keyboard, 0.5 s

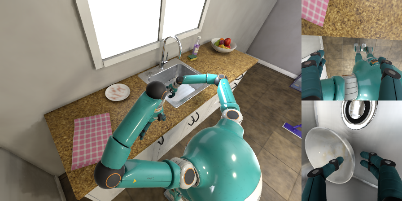R 206 932 932, -30 92 23, 73 38 -57, 41, tips 0 -29 145, 12 29 147, -12 29 146. L 35 563 341, 0 100 0, 77 0 64, 126, tips 0 75 145, 12 -74 147, -12 -74 147. Camera 1722, 4 74 67, 100 -5 0

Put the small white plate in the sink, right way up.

R> d4 r28 s5 x1 index 0 -1 1 middle 0 -1 1
